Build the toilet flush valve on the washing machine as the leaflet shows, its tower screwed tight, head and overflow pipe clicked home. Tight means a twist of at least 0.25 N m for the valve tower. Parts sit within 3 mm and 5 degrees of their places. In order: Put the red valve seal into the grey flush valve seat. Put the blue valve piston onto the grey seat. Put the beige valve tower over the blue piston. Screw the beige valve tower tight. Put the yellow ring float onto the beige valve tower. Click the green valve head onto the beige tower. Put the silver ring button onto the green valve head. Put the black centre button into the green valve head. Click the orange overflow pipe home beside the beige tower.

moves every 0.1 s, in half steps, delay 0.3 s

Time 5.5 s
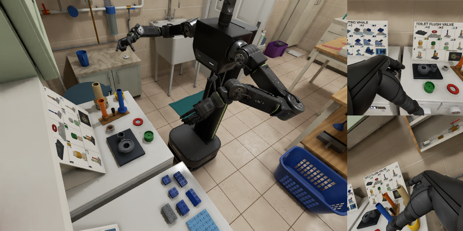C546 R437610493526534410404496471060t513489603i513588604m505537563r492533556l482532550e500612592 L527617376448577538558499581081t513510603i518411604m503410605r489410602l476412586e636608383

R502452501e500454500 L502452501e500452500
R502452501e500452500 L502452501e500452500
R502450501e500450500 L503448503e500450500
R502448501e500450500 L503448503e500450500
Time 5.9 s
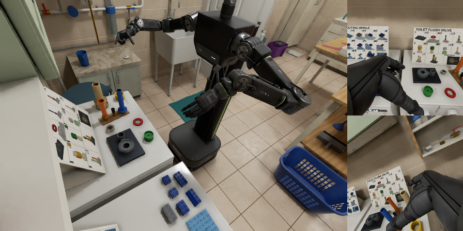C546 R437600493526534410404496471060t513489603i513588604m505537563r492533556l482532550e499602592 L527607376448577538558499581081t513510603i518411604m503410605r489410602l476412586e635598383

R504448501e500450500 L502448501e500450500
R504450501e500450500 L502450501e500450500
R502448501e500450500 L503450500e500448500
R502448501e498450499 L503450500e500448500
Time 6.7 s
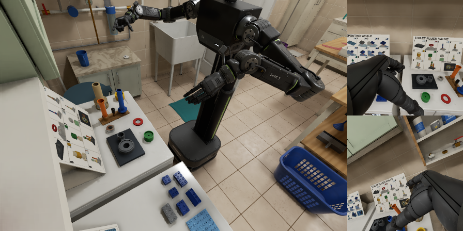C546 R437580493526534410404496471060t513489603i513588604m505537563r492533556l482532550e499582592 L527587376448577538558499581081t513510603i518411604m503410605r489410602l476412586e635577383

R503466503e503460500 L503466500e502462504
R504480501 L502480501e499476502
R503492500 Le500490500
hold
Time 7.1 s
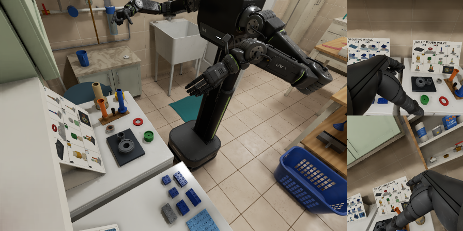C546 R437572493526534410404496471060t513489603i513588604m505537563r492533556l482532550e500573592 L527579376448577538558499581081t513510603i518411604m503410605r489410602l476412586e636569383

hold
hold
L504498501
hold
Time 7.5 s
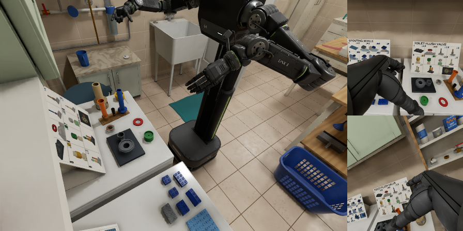C546 R437571493526534410404496471060t513489603i513588604m505537563r492533556l482532550e500572592 L527577376448577538558499581081t513510603i518411604m503410605r489410602l476412586e636568383

B502503501
B505509504
B511518508
B516528513
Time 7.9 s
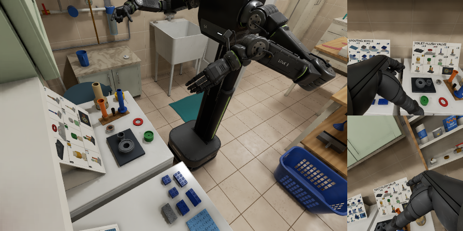C546 R437570493526534410404496471060t513489603i513588604m505537563r492533556l482532550e500572591 L527577376448577538558500581081t513510603i518411604m503410605r489410602l476412586e636568383

B521537516
B525544519
B528549522
B530553524
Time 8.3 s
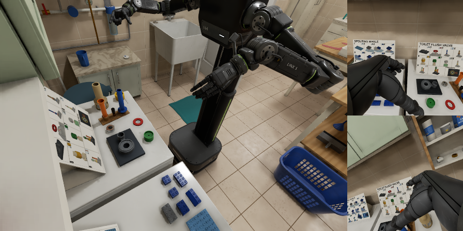C546 R438571479528534410405496468060t513489603i513588604m505537563r492533556l482532550e498572581 L531577365447577536556500583081t513510603i518411604m503410605r489410602l476412586e639568376

R502498504 B532556525
B533558525
B532558525
B531556525
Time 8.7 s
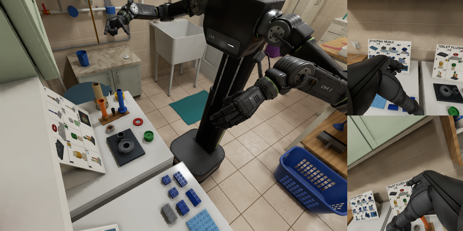C546 R442570438535534413408496461060t513489603i513588604m505537563r492533556l482532550e495572542 L545577331444577532549500587081t513510603i518411604m503410605r489410602l476412586e652568350

B530552524
B527547521
B523540518
B519533514
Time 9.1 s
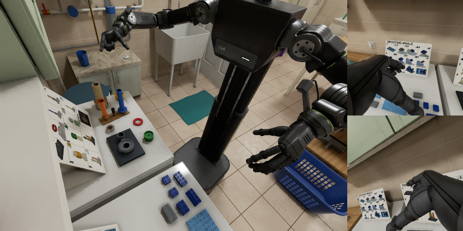C546 R450570403541534416411496455060t513489603i513588604m505537563r492533556l482532550e495572516 L559578303442577528543499590081t513510603i518411604m503410605r489410602l476412586e663568333

B514525511
B509515507
B504506503
hold
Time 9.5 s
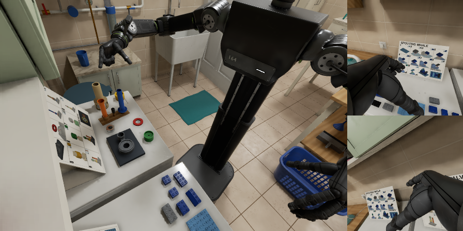C546 R457570375546535418413496450060t513489603i513588604m505537563r492533556l482532550e496573487 L572578282441577525539499592081t513510603i518411604m503410605r489410602l476412586e676568315

hold
hold
hold
hold
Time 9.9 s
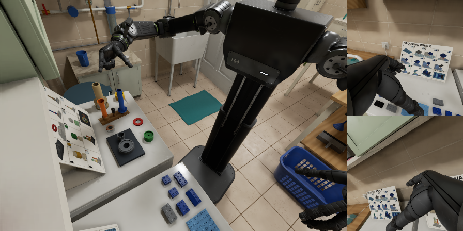C546 R458570374546534418414496450060t513489603i513588604m505537563r492533556l482532550e496573484 L573577281441577525538500592081t513510603i518411604m503410605r489410602l476412586e677568313

hold
hold
hold
R501522514502500501500t500503501i499497501
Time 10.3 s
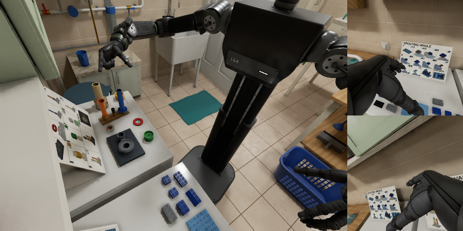C546 R457570374546534418414496450060t513489603i513588604m505537563r492533556l482532550e496572484 L572577281441577525538499592081t513510603i518411604m503410605r489410602l476412586e676568313

R502546523503500503500t500508501i499492499
R501576533512498507500t500510498i500488493
R502594541521498512500t500511492i500488488
R503604547531496516500t500511487i500490488
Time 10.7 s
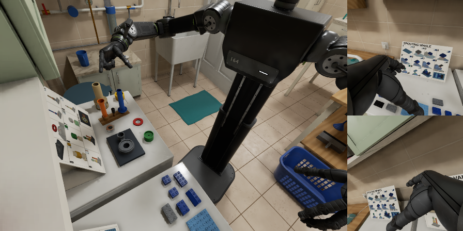C546 R457574375546535418414495450054t513493604i513583605m505537563r492533556l482532550e498575485 L572577281441577525538499592081t513510603i518411604m503410605r489410602l476412586e676568313

R501606548536496520500t500510489i501490493e518492523
R501606548537496521500t500512493i501491497e510482522
R503606547539498522500t501510497i501497499
R504606545539498522500t500503499i500497500
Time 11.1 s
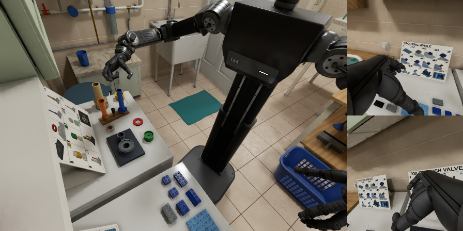C546 R457593383543552426415496447031t513508593i513567592m505537563r492533556l482532550e503578488 L572577281441577525538499592081t513510603i518411604m503410605r489410602l476412586e676568313

R505606544539498522500t500502500
R504602542538498524500
R502602541538498524500t500502500
R502602538538498524500t501504499i501494499m500500499r500501499
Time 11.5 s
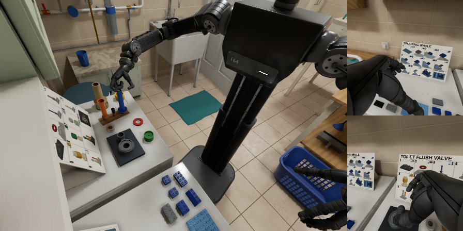C546 R457613392535573442416497445021t513516590i514562591m505537563r492533556l482532550e505575491 L572577281441577525538499592081t513510603i518411604m503410605r489410602l476412586e676568313

R502602535539500522500t500501500i500499500r500501500
R503602534539500522500i500501500
R503602531538502524500
R504602527539502525500t500499500
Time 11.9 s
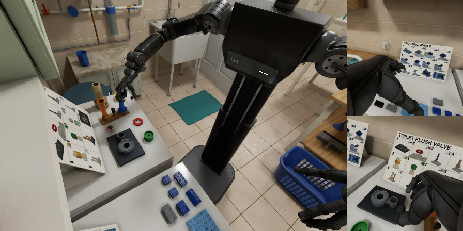C546 R457631399525588459417498444016t514519590i514558591m505537562r492534555l482532550e505575491 L572577281441577525538499592081t513510603i518411604m503410605r489410602l476412586e676568313

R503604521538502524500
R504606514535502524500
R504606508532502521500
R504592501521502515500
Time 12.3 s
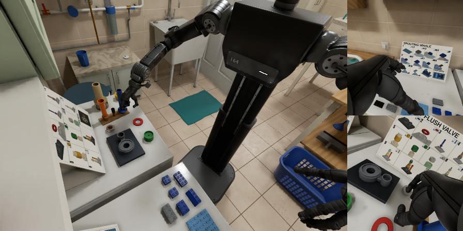C546 R457650405512598481417499444018t513518590i514560591m505537562r492534556l482532550e509584488 L572577281441577525538499593081t513510603i518411604m503410605r489410602l476412586e676568313

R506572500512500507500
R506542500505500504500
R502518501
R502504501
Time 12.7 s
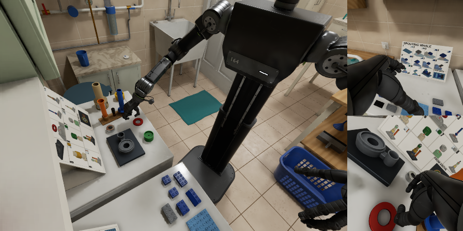C546 R457669406501600498417500445018t514518590i514560591m505537562r492534556l482532550e516598479 L572577281441577525538499593081t513510603i518411604m503410605r489410602l476412586e676568313

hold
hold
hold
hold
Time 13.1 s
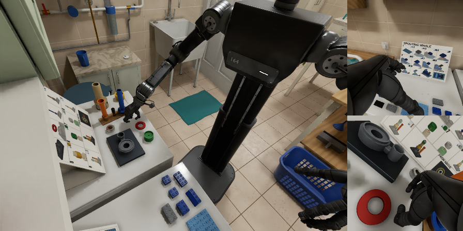C546 R457673406500600500417499445018t514518590i514560591m505537562r492534556l482532550e517601476 L572577281441577525538499592081t513510603i518411604m503410605r489410602l476412586e676568313

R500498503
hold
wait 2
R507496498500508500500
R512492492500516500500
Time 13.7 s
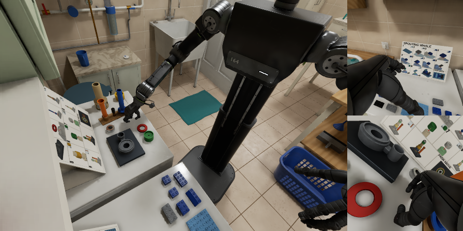C546 R457673406500600499417499445018t514518590i514560591m505537562r492534556l482532550e517601476 L572577281441577525538499592081t513510603i518411604m503410605r489410602l476412586e676568313

R517490486500526500500
R517490483500534500500
R518492481500540500500
R517494483502542501500
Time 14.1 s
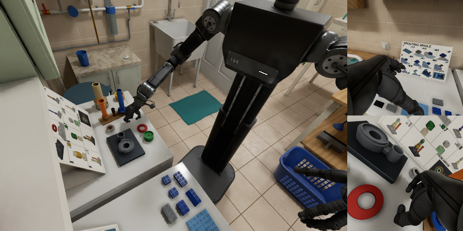C546 R458672405500600499413500450018t514518590i514560591m505537562r492534556l482532550e519602475 L572577281441577525538499592081t513510603i518411604m503410605r489410602l476412586e676568313

R517498483502542501500
R516502484500542500500
R514506486500542500500
R512508489500540500500
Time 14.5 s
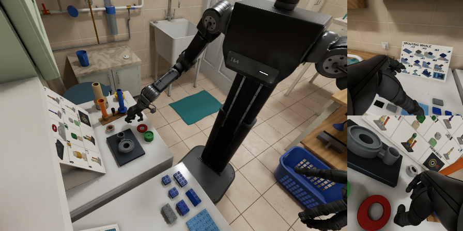C546 R462671402500600500403500476018t514518590i514560591m505537562r492534556l482532550e530611466 L573577281441577525538499593081t513510603i518411604m503410605r489410602l476412586e676568313

R509510489502532501500
R508508494502524501500
R504504495500514500500
R503502500
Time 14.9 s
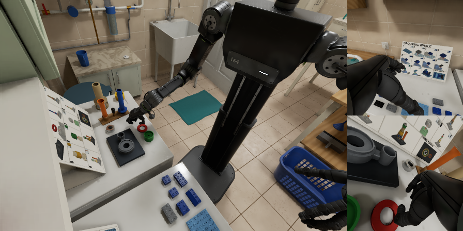C546 R464672399500600500400500501018t514518590i514560591m505537562r492534556l482532550e536616456 L573577281441577525538499593081t513510603i518411604m503410605r489410602l476412586e676568313

hold
hold
hold
hold
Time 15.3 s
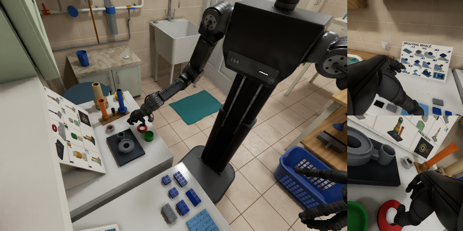C546 R464673398500600500400500507018t514518590i514560591m505537562r492534556l482532550e538617453 L573577281441577525538499592081t513510603i518411604m503410605r489410602l476412586e676568313

R503514505
R508526506
R506534505
R505532504
R500522503
hold
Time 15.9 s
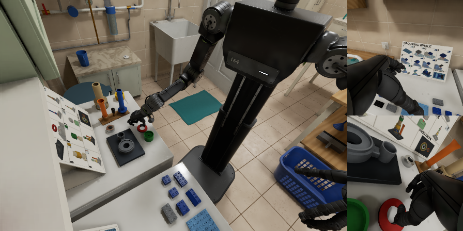C546 R465675399500600500400500507018t514518590i514560591m505537562r492534556l482532550e538617453 L573577281441577525538499592081t513510603i518411604m503410605r489410602l476412586e676568313

hold
hold
Rt501500500
hold
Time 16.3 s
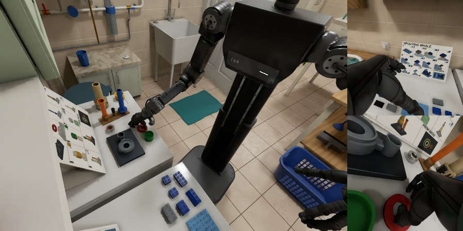C546 R465679399500600500400500507018t513518590i514560591m505537562r492534556l482532550e538617452 L573577281441577525538499592081t513510603i518411604m503410605r489410602l476412586e676568313

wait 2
Rt501505500i500495500
R500500503
Ri501495500
Ri501495500
Rt500502500i500495500m500500501
Rt500502500i500495500
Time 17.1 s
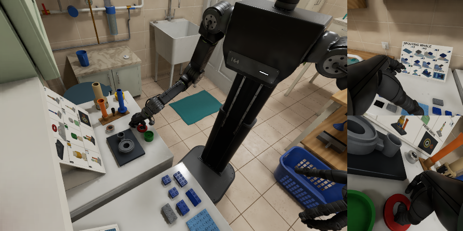C546 R465679399500600500400500507013t514521591i514556591m505537562r492534556l482532550e538617452 L573577281441577525538499592081t513510603i518411604m503410605r489410602l476412586e676568313

Rt500503500i500495500
Rt500503500i500495500
Rt500504500i500495500
Rt500500499i500499500
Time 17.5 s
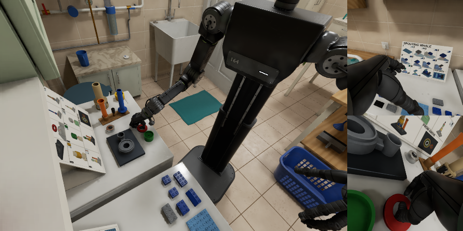C546 R465679399500600500400500507007t514524591i515551592m505536562r492534556l482532550e538617452 L573577281441577525538499592081t513510603i518411604m503410605r489410602l476412586e676568313

Rt501501499i501497498m500500499r500500499
R502502501t501503498i501496497m500500497r500500497l500500498
hold
R502502501t500505498i500496498m500500497l501500498
Rt500503499i500497499m500500497r500500498l501500498
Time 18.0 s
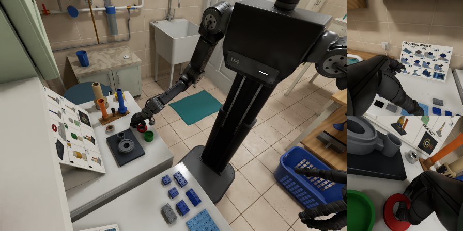C546 R465679399500600500400500507004t514525590i515548592m505536562r492534555l482532550e538617452 L573577281441577525538499592081t513510603i518411604m503410605r489410602l476412586e676568313

Rr500500498
R499502502l500501499
Ri501496498m500500499r500501498l500501499
Rt501503499
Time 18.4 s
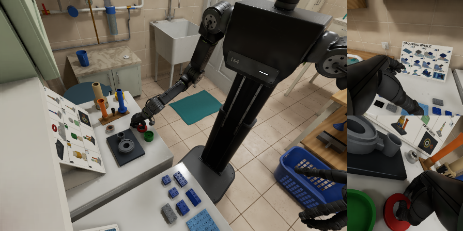C546 R465679399500600500400500507004t514526590i515548592m505537557r492534551l483533546e539617452 L573577281441577525538499592081t513510603i518411604m503410605r489410602l476412586e676568313

Rt501504499i501495498m500501498l500501499
Rr500501498l500501499
Rl500501499
Rm500500499l500500499
hold
R499490502
R500472500
R496450489500496500500t500504499i500496498
R490432471500490500500t500503499i500497499m500500501r500500501
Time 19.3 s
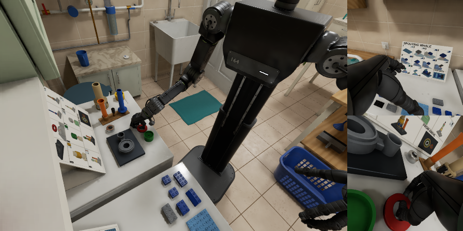C546 R465679399500600500400500507004t514526590i516548592m505537554r492536548l482534544e538617452 L573577281441577525538499592081t513510603i518411604m503410605r489410602l476412586e676568313

R481424451499482502500l500500501
R475426430497472500500
R469434416498466499500t501505498i501496498
R463444407498464499500
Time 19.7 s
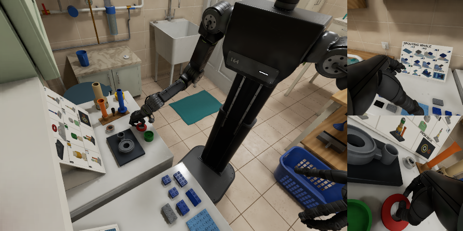C546 R465672397500600500400500504004t515526591i515547592m505537554r492536549l482534544e538617453 L573577281441577525538499592081t513510603i518411604m503410605r489410602l476412586e676568313

R463458401498466499500i501495498
R463472398500468500500t500506498l500500499
R463492407500472500500m500500499r500500499
R469512422500478500500
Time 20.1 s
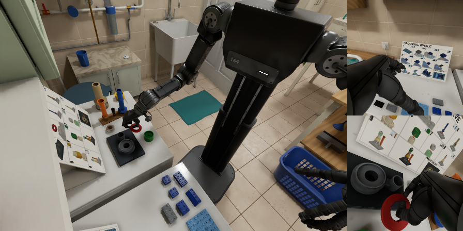C546 R458659379500600499402500483004t515526591i516547592m505537555r492536549l482534545e525615444 L572577280441577525538499593081t513510603i518411604m503410605r489410602l476412586e676568313

R477530447499484502500
R487540476499490502500
R495536496
R500522506
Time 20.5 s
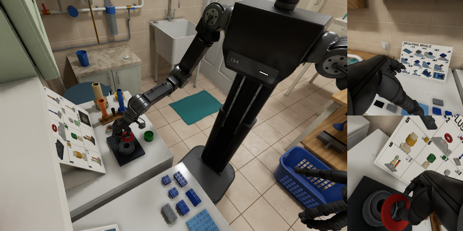C546 R452658363501600500406501467004t515526591i516547592m505537554r492535549l482534544e517613432 L573577280441577525538499593081t513510603i518411604m503410605r489410602l476412586e676568313

hold
hold
hold
R503506503
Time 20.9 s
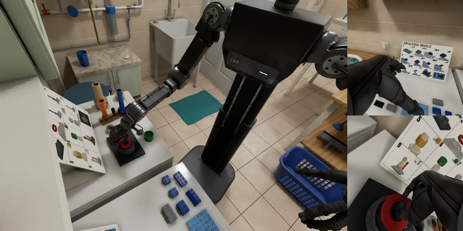C546 R451664361500600500407500464004t514526591i516547592m505537554r492535549l482534544e517613431 L573577281441577525538499592081t513510603i518411604m503410605r489410602l476412586e677568313

R506512502
R506514505e497498503
R505512504
R502510504
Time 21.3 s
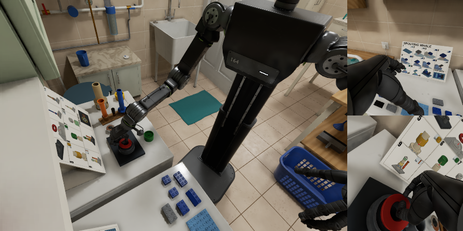C546 R451665361500600500407500464004t514526591i516547592m505537554r492535548l482534544e517613431 L573577280441577525538499592081t513510603i518411604m503410605r489410602l476412586e676568313

R502510501
R500508503
R500508503
hold
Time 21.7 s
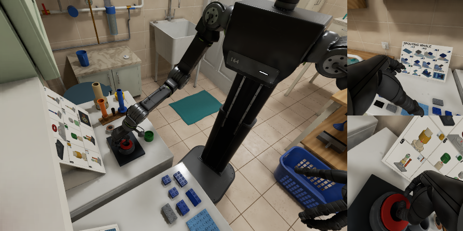C546 R452667361500600500407500464004t514526591i516547592m505537554r492535548l482534544e517613432 L573577281441577525538499592081t513510603i518411604m503410605r489410602l476412586e676568313

hold
hold
Rt501504498i501496497
R502498501t500501499i500499499
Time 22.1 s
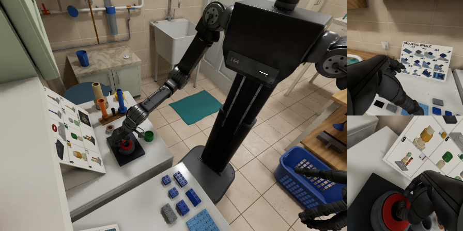C546 R452668362500600500407500464003t514526591i516547593m505537554r492535548l482534544e517613431 L573577281441577525538499592081t513510603i518411604m503410605r489410602l476412586e676568313

Rt500499500i500501500
R502494501t500499500i500502500
R500478503t500498500i500502500
R499456507t500496500i499505500m500500501r500500501l500500501
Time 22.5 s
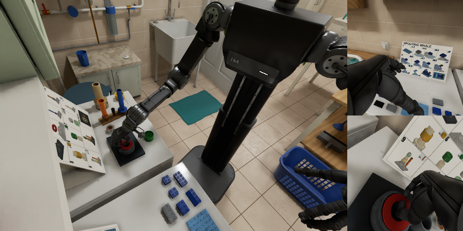C546 R452668361500600500407500464004t514526591i516548592m505537554r492535548l482534544e517613431 L573577281441577525538499592081t513510603i518411604m503410605r489410602l476412586e676568313

R495432522494504498500t499492500i498510499m500499504r500500503l500500502
R491414539488510495500t499488501i498514499m500500505l500500503
R485408561481516495500t498486503i498516500m500500505r499500503
R481410578475520492500t499490502i499512501m500500504l501498503
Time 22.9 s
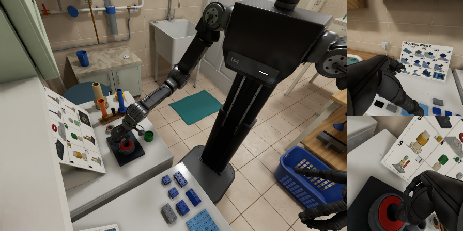C546 R452663362500600500407500464009t514523591i515552592m505537555r492535549l481534545e517613432 L573577280441577525538499592081t513510603i518411604m503410605r489410602l476412586e676568313

R478418591472524492500t499496500r500500502l501499503
R477426599471526491500
R478436604471526494500t500500499m500500501r500500501l500500501
R477444608471524494500r500499501
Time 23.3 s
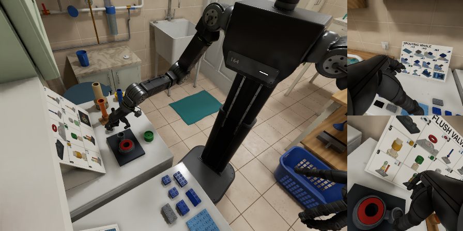C546 R449645374503599485403499476033t513508593i513570592m505537561r491535553l482533549e518612445 L573577281441577525538499592081t513510603i518411604m503410605r489410602l476412586e676568313

R477454611471524497500
R476462616470524498500
R478472620472526500500r500499501
R479482621472526500500
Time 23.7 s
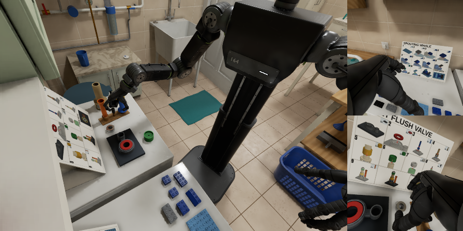C546 R445634393503594466400500491033t513508592i513571593m505537562r492535554l482533550e522611458 L573577281441577525538499592081t513510603i518411604m503410605r489410602l476412586e676568313

R481492620473524501500
R482498615477520502500
R484500596485514503500
R489500572492508501500
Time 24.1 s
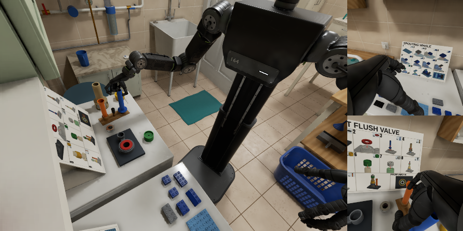C546 R440630414497586449400500507033t513508592i513571593m505537562r492534555l482533550e530610469 L573577281441577525538499592081t513510603i518411604m503410605r489410602l476412586e676568313

R494500542
hold
hold
hold
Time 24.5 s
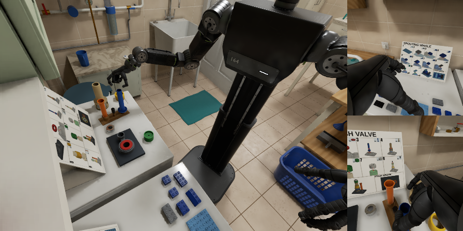C546 R438630428493582443401500513033t513508592i513571593m505537562r492534555l482533550e534607474 L573577281441577525538500592081t513510603i518411604m503410605r489410602l476412586e676568313

R502498501
hold
Ri499501501
Rt501497506i499505507
Rt501491511i499511511
Rt500485510i500514509
Rt501486505i501510504
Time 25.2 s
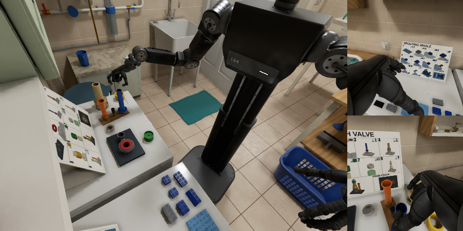C546 R438630428493582443401500513033t513508592i513571593m505537562r492534555l482533550e534607475 L572577281441577525538499592081t513510603i518411604m503410605r489410602l476412586e676568313

Rt499491500i501505500
hold
hold
hold
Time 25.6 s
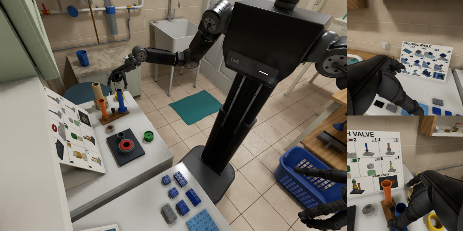C546 R438630428493582444401500513056t514493604i512587604m505537562r492534555l482533550e534607475 L572577281441577525538499592081t513510603i518411604m503410605r489410602l476412586e676568313

hold
hold
hold
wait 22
R503518503t500511502i500495501
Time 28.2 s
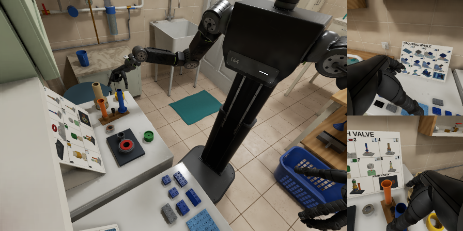C546 R438630428493582444401500513059t512490603i512586605m505537562r492534555l482533550e534607475 L572577281441577525538499592081t513510603i518411604m503410605r489410602l476412586e676568313

R506536502t500516502i500489501
R507546504t500516501i500490500
R505544504t500505500i500494499
R503530503t500504500i500500499
R502514501i500497500
